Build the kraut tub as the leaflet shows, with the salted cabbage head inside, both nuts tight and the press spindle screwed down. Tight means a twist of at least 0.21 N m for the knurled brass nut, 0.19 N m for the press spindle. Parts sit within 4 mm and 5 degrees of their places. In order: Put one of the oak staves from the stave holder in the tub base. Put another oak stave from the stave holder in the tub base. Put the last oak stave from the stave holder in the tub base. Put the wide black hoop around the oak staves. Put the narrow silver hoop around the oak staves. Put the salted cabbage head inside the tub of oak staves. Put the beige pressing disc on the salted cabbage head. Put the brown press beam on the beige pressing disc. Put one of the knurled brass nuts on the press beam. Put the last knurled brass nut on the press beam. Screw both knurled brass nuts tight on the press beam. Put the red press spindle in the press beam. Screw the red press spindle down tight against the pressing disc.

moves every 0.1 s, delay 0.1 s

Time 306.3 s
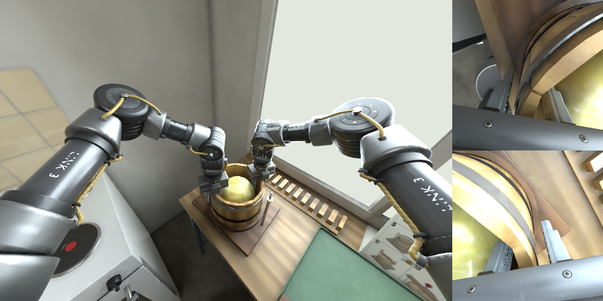C538 R537641361504600501595496532038e572542320 L487641344495600498594505532038e440538331

hold
R488496495
L511495502
R486499495 L512497503
R484502496 L512500503
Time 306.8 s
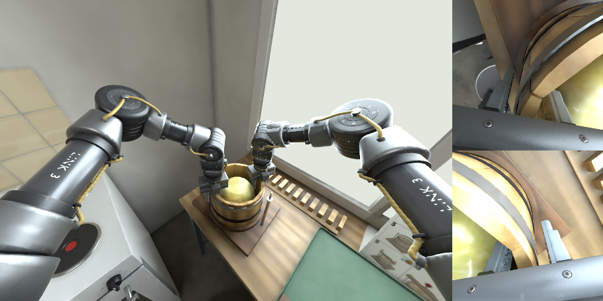C538 R537642361504600501595496532038e572542320 L487642344495600498594505532038e440539332

R484504495 L512503503
R485504495 L513503503
R485502494
hold
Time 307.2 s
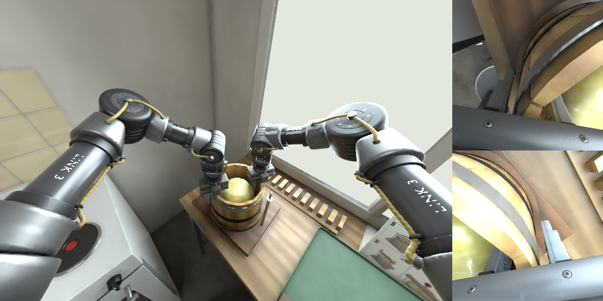C538 R537644361504600502595495531037e571544321 L487644345495600498595505532037e440541332

L512500504
hold
hold
R492500498498498504500 L505500501501499496500e495498500
